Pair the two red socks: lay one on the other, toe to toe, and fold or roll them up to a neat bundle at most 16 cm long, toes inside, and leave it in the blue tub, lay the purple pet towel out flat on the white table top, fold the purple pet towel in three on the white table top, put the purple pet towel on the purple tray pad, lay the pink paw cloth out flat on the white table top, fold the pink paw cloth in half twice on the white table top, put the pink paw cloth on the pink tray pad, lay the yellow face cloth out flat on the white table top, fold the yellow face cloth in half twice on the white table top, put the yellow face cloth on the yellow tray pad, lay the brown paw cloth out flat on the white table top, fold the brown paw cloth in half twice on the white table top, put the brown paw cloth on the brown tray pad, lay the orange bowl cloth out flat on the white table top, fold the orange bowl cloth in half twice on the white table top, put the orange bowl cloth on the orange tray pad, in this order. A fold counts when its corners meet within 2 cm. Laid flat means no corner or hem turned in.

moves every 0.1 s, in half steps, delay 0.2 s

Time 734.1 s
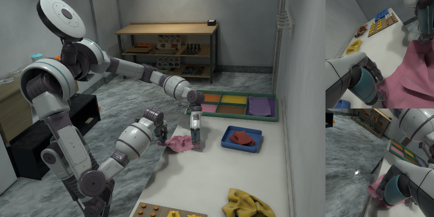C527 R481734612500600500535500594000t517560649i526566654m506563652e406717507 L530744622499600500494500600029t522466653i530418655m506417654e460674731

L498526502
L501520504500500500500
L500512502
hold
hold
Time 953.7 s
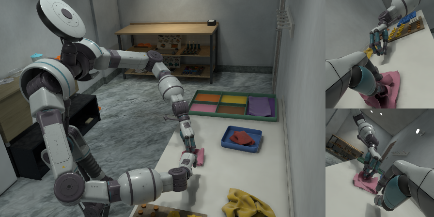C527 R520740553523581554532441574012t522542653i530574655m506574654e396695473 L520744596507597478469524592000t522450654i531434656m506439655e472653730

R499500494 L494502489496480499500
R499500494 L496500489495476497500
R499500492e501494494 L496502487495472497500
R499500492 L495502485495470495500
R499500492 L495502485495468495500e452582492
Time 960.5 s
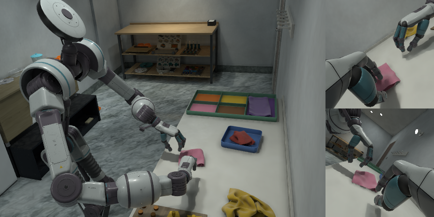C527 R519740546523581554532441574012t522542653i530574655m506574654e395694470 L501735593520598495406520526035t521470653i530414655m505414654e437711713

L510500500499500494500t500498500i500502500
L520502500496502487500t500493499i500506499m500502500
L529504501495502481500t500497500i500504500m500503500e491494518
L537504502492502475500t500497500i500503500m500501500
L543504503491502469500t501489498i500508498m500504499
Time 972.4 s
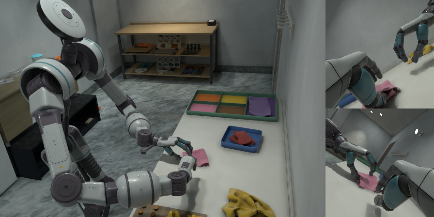C527 R519740546523581554532441574012t522542653i530574655m506574654e395694470 L514743583568570479433572521044t521475653i530410654m506410654e420721710

L508498499
L508500499
L508500499
L508500499
L506500499
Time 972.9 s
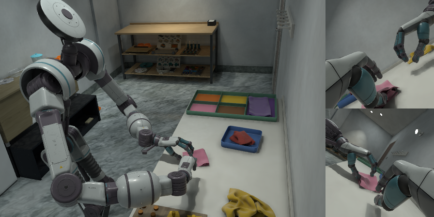C527 R519740546523581554532441574012t522542653i530574655m506574654e395694470 L516743583568570479433572521044t521475653i530410654m506410654e422721709

L506500499
hold
L504500501
hold
hold
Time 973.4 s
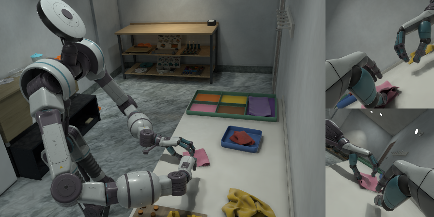C527 R519740546523581554532441574012t522542653i530574655m506574654e395694470 L517743583568570479433572521044t521475653i530410654m506410654e422721709

hold
R501500496 L502502500501500506500
R502498489 L504502499504500511500m500499500
R505498485 L506500499507500517500t500499500m500500501
R507498481 L506500499508500523500
R507498481 L506500499507500527500e540482495
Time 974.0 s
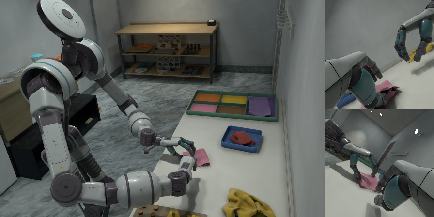C527 R519739545523581554532441574012t522542653i530574655m506574654e395693470 L518743583565574480430568522044t521475653i530410654m506410654e425720709

R507498481 L506502499509500529500i500501500m500501500
R507498483 L508504499509500531500t500498500i500502500m500502499
R507498484 L508504499509500531500t500499500i500501500m500501499
R508498486 L508502497509500531500
R506500489 L508504497509500531500e548480482
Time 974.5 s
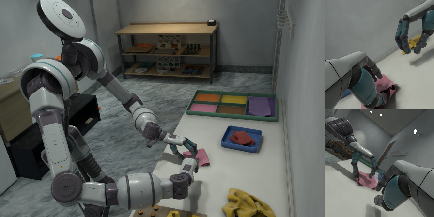C527 R521739540523581554532441574012t522542653i530574655m506574654e396693470 L519745583544589487415546526042t521473653i530411654m506411654e435716706

R504498489 L508506497509500531500t500498500i500502500
R505498491 L508506499509500531500t500500501i500500501
R505498493 L508506499509500529500t500498500i500502500
R505498493 L508504499508500525500t500501500i500499500m500501501
L506506499508500521500
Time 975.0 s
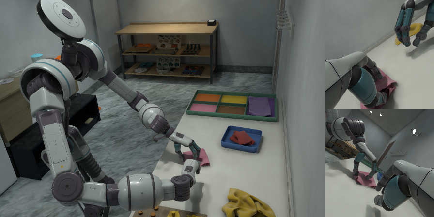C527 R522738537523581554532441574012t522542653i530574655m506574654e397692470 L520747582519598494406520529040t521472653i530412655m506411654e445712701

R504498497 L504502497505500515500t500501500i500499500
L502502500504500510500
L500500500
hold
hold
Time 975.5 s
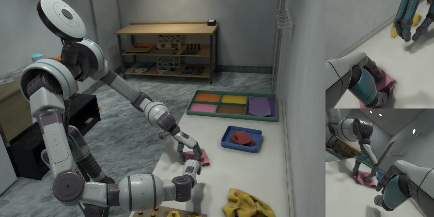C527 R523738537523581554532441574012t522542653i530574655m506574654e397692470 L520748582505600499405505530041t521473653i530412655m506412655e449710697

hold
Lt500497500i500503500m500502500
L498500500t501491499i500506499m500504499
Lt502480496i500513497m500507498
L498500502t503471491i500519494m500511496
L498500502t502474491i500517495m500511497
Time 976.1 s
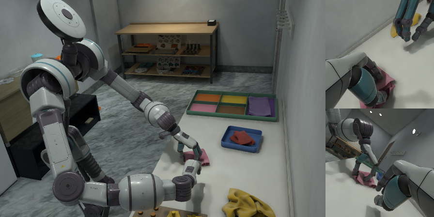C527 R523738537523581554532441574012t522542653i530574655m506574654e397692470 L520748582505600499405505530027t522464652i530418654m506416654e449710697

L498500500t501483494i500512497m500509498
L498500500m500506499
L496500501t501488496i499511497m500505499
Lt501487495i499513496m500506498
L498500500t501486495i499514496m500507499
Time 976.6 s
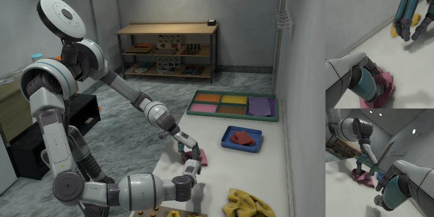C527 R523738537523581554532441574012t522542653i530574655m506574654e397692470 L519748583505600499405505530000t523447648i530427652m506426652e449711698

L498500500t502485494i500515495m501507498
Lt502484494i500515495m501507498
L498500502t502483493i500516494m501508497
L498500502i499516494
L498500500t501482493i499517494
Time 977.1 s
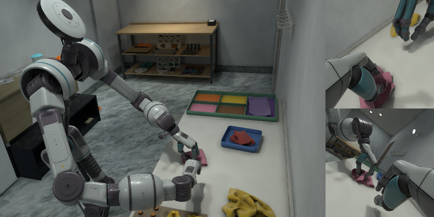C527 R523738537523581554532441574012t522542653i530574655m506574654e397692470 L519748583505600499405505530000t524448649i531428653m506428653e448711698

L498500500m500508497
Lt501481493
Li499518493m500509497
Lt501480492
Li499519492
Lt501479491m501509496
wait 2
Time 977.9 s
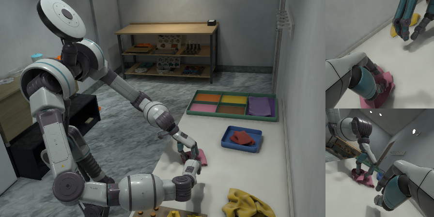C527 R523738537523581554532441574012t522542653i530574655m506574654e397692470 L518748583505600499405505530000t524448650i531428654m506429654e448711698

L502496500
L504492499
L506486497500500502500e512490498
L510482496
L511478496501500504500
L510480496
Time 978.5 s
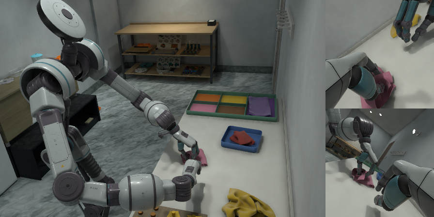C527 R523738537523581554532441574012t522542653i530574655m506574654e397692470 L520745583504600499405504529000t524448650i531428654m506429654e450709698

L511476496501500504500
L511476496
L511478496500500502500
L510480496500500502500
L508482499500500502500
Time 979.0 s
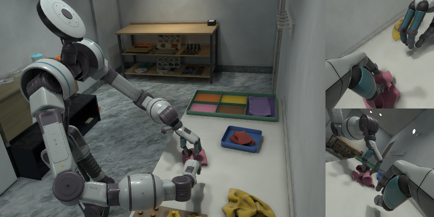C527 R523738537523581554532441574012t522542653i530574655m506574654e397692470 L522739582501600500404501530000t524448650i531428654m506429654e454707695

L506488499500500502500
L504494499
hold
hold
hold
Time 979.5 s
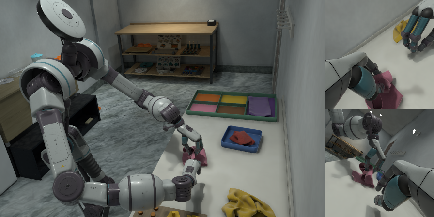C527 R523738537523581554532441574012t522542653i530574655m506574654e397692470 L524737581500600500404500529000t524448650i531428654m506429654e456706694

L506494499500500502500
R502498498 L516486497
R503498495498500500500 L525480494503500504500
R505498493e507488495 L531478493503500506500
R505498491498500502500 L537476491503500508500
R506498491498500502500 L539476491501500508500e533476478
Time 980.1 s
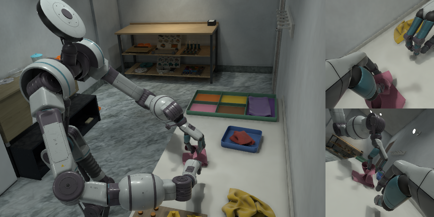C527 R524738536523581554532442575012t522542653i530574655m506574654e398691470 L528733580497600501405497529000t524448650i531428654m506429654e459704691

R507500493496500503500 L541484491501500506500
R507498493 L543490492503500506500
R508494490496498501500 L543494490503500508500
R508498488 L545498488501500508500
R510498490498498500500 L545504490501500508500
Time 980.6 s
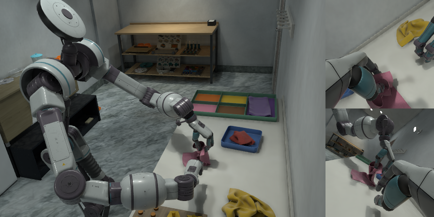C527 R525737534522583552532444576012t522542653i530574655m506574654e400689469 L539729578490599504405490529000t524448650i531428654m506429654e467698684

R510498490498498500500 L547504490501500508500
R513496492498496500500 L545504490503500508500
R513496492496496501500 L545504488503500508500
R513496494 L545508488501498508500
R513496496498498502500 L545510488501498506500
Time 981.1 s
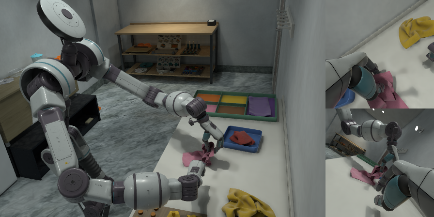C527 R528736531520584550530446578012t522542653i530574655m506574654e404688470 L550730575482598506406481529000t524448650i531428654m506429654e473693674

R514498498498498502500 L541514489503498506500
R514498498496498501500 L541516489503498506500e520476466
R513496496496498501500 L541520491501498506500
R514496498496496501500 L539524491501498506500t501479491
R514498500 L537526490501498508500
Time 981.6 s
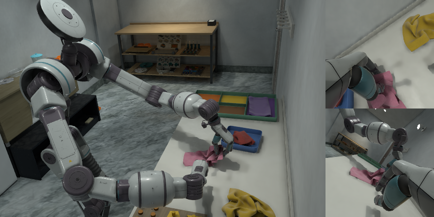C527 R532736530518585549529448580012t522542653i530574655m506574654e409687472 L561734573475596508407474527000t524448650i531428654m506429654e478688664

R514500500498498500500 L537528490503496506500
R514498498498498500500 L535530490503496504500i498520492m500510495
R511498496 L531532491501496504500
R510500498 L529530491501496504500
R510500498 L523530490500496502500m501510496
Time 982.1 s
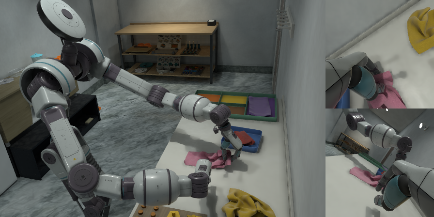C527 R535735529516586548528449582012t522542653i530574655m506574654e414686474 L570742570468594508409467524000t524448650i531428654m506429654e481683652

R508500499 L517524493
R506500499 L513518496500498500500
L508508497t501478491
hold
hold
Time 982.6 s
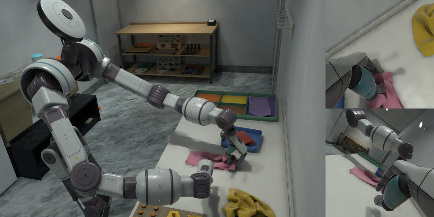C527 R537735529517586548528450582012t522542653i530574655m506574654e415686475 L574747568466594508409465522000t524448650i531428654m506430654e482680644

R500500500
Li498521492m501511495
hold
Lt501478490
Lt501477490
hold
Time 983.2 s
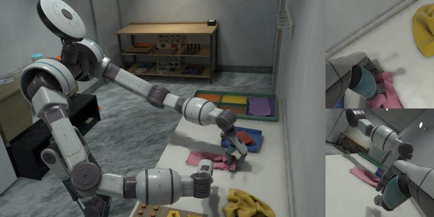C527 R537735529517586548528450582012t522542653i530574655m506574654e415686475 L575747568466594508409465522000t524448651i531428655m507430655e482680645

hold
L504502499499500492500t501479491i498520492m500510495
L506504499497500484500t500489496i498512495m500505497
L506504501497500480500t498505501i498500499m499497499
L506498499494500479500t498508503i499499500m500498500
L506498499494500479500t498513503i500495500m500495500
L504500497495500481500t498509502i500496501m500497501
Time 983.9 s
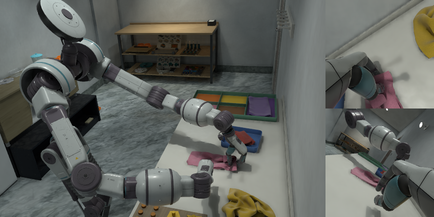C527 R537735529517586548528450582012t522542653i530574655m506574654e415686475 L576748568477597506405476522002t523450651i530428654m506428654e480685651

L506500499495500483500t499507500i500495500m500495500
L506502499495500485500t500500499i500501500m500499500
L506500497498500488500t500502500i500497500m500497500
L504502499498500490500t500505500i500494500m500495500e498502511
L504500499t500509500i500490500m500491500
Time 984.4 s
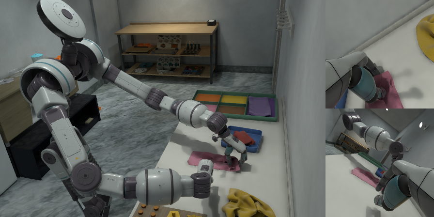C527 R537735529517586548528450582012t522542653i530574655m506574654e415686475 L578748567493600502403493523017t521461653i530424655m506423654e477690656

Lt500510500i500490500m500490500
hold
hold
hold
L503498506500500498500
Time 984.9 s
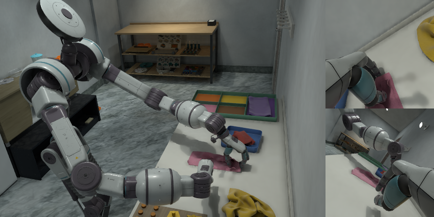C527 R537736529517586548528450582012t522542653i530574655m506574654e415685475 L579748567496600501403496523039t521471653i530412655m506412655e477689657

L506498511
L509498517499500496500
L511496518499500496500
L512498524499500496500
L515498526497500494500
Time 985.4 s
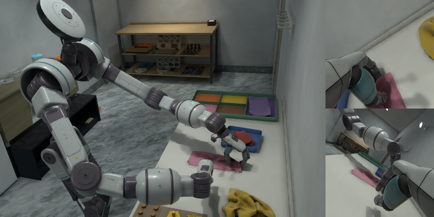C527 R537735529517586548528450582012t522542653i530574655m506574654e415685475 L581747570498600501403498523040t521472653i530412655m506412655e476690660

L515498530497500494500
L515496530499500494500
L513494528499500492500
L510496525499500492500
L506496521
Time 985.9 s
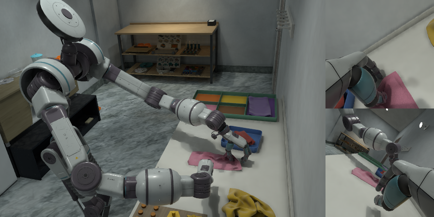C527 R537735529517586548528450582012t522542653i530574655m506574654e415685475 L585746577503600500403503523040t521472653i530412655m506412655e476691666

L503490516499502496500
L502484514
L500480514500502498500
L500474510498502498500
L498472511500502498500
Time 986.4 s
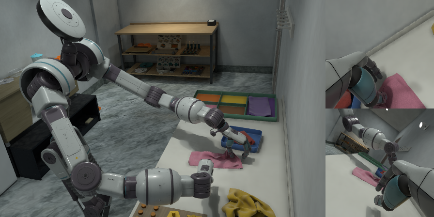C527 R537735529517586548528450582012t522542653i530574655m506574654e415685475 L586744582507600499403507524040t521472653i530412655m506412655e475691671

L495470509500502498500e504492524
L495468505500502498500
L494474503500502498500
L496480503
hold
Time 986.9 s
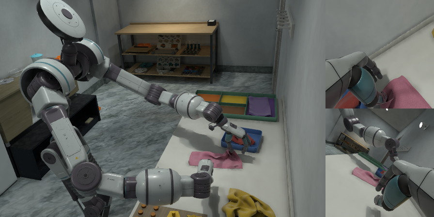C527 R537735529517586548528450582012t522542653i530574655m506574654e415686475 L585736584510600498404510526040t521472653i530412655m506412655e475690676

hold
hold
L500500498
hold
hold
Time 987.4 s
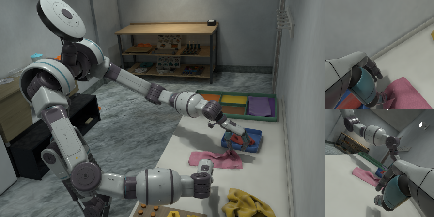C527 R537735529517586548528450582012t522542653i530574655m506574654e415686475 L585734584510599498404510526040t521472653i530412655m506412655e476689677

R509500505498500500500 L483498505500502500500
R518500509496502503500i500501500m500501500 L461498509500502498500
R527498516496504503500e526490510 L441498512497502496500
R536500520494504501500t500499500 L431496514497504496500
R543500525494504501500 L424494515499506496500
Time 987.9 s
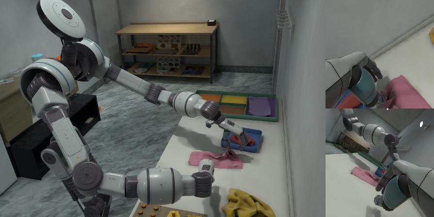C527 R539735530516587546529451582013t522542653i530575655m506575654e418685476 L580734585511599498404511527040t521472653i530412655m506412655e472693682

R546502529492506503500t500499500i500501500m500501500 L419498514499506496500i500501500m500501500e467520556
R550502528492506503500 L423500511
R552500531492506501500t500499500i500501500m500501500 L430500508498504498500t500499500
R553500533492506501500 L438500507499506496500
R555504537492506501500t500499500i500501500m500501500 L442502506499506496500
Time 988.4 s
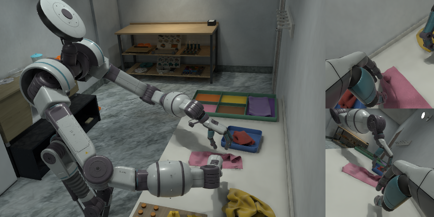C527 R551736537516590541534456583015t522540653i530576655m506576654e430682484 L560733588515599496406516530039t521472653i530412655m506412655e463698696

R560502542492506501500e557480545 L448502503e477510528
R565504547492506503500t500499500m500501500 L451506500498502498500
R570504551492506503500 L455508496497502496500
R569508557490506504500t500499500i500501500m500501500 L454512492499502496500i500501500m500501500
R569508557490506502500 L457510489499502496500
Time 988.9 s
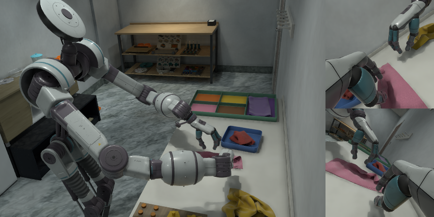C527 R567737547515593535539462584017t521539653i530577655m506577654e445678498 L546733589519598494408520533038t521471653i530413655m506413655e456702703

R569508555490508502500t500499500m500501500 L459510485497502496500e483512507
R560516552492508501500 L462516482497502496500
R553518550492506501500 L468518477499502496500t500499500
R542522541492506501500 L472520470499504494500
R533522535 L476520466497506494500
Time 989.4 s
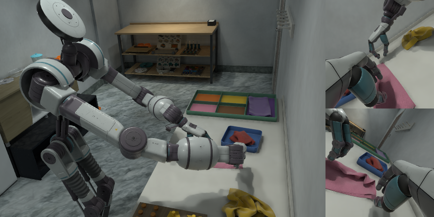C527 R584740561514595528544469584020t521538653i530578655m506578655e462670522 L535737585522597492409524534037t521471653i530413655m506413655e451707703

R518526523e545450606 L480522469497506494500
R506516513e532458580 L487518472
L492512479498502498500
L496506489500502498500
R500504498
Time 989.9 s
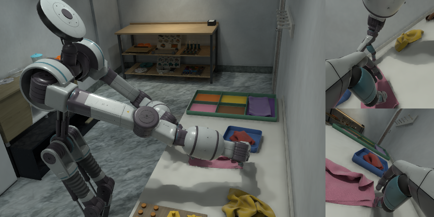C527 R589744568514596525546471584020t521538653i530578655m506578655e470661542 L530742577526596489412528537037t521470653i530414655m506414655e448710699

L500500500500500500500
hold
hold
hold
R500500500
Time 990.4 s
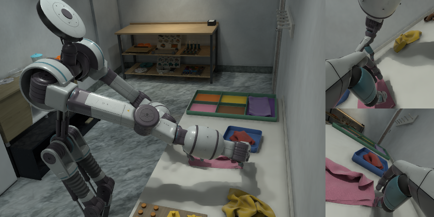C527 R589745568514596525546472584020t521538653i530578655m506578655e470661543 L530742576527596489412529538037t521470653i530414655m506414655e448711699

Re503496508
hold
hold
hold
R502494500500502500500e484524456 L497496509
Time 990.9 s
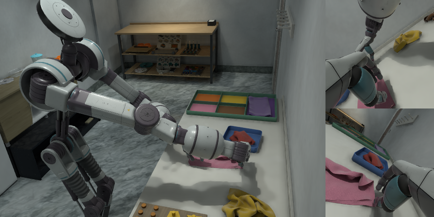C527 R589745568514596525546472584020t521538653i530578655m506578655e471660543 L530742576527596489412529538037t521470653i530414655m506414655e448711699

R500486500t500502500i500499500m500498500 L493490517500498500500
R493480495500504500500t500504499i500497499m500499499 L489486528
R488478500500506500500t500501500i500498500m500499500 L485484533500498500500
R482482503500508500500t500503500i500498500m500499500 L485484541500496500500
R477486508502510500500t501508498i500495498m500497499 L486482545500496500500e491488540
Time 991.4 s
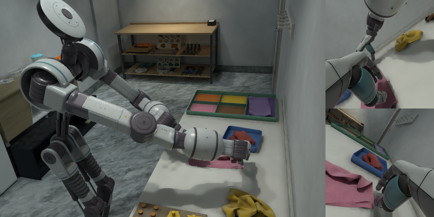C527 R589742568514596524548473583016t521540653i530576654m506577654e464668527 L528740581527596489412529537037t521470653i530414655m506414655e446710704

R467492510502514500500t500501500i500498500m500498500 L484484547
R456500514500518502500t500503499i500497499 L484486547503498504500
R445504522498520502500t501510497i500494498m500497499 L484488546
R442508526498520502500t500499501i500500501m500498501 L486488545501500504500
R452512525498518502500t500497501i500503501m500500501 L484494547501500504500
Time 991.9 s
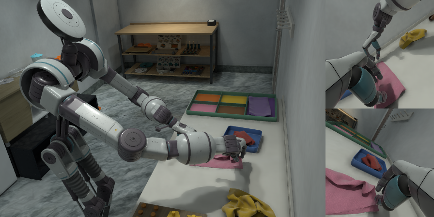C527 R581740571516597520559474577009t522544652i530572654m506575654e452674505 L524736593526596490410528535037t521470653i530414655m506414655e442706715

R469514518500514500500t500503499i500498499m500498499 L486496547503500506500e491476544
R485518509502508500500t499499501i500499501m500498500 L488498545503500508500
R494524501t500506499i500496499m500497499 L491500542503500508500
R500522500t501512496i499492497m500495498 L492502534503500506500
R500518502500500500500t500498500i499500500m500500501 L494498525501500504500
